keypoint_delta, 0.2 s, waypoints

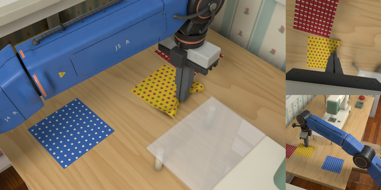R 112 601 549, 3 100 -2, 74 -3 -67, 2. Camera 615, 2 74 67, 100 -2 0

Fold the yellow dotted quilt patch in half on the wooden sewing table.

R484488514519501483525494477
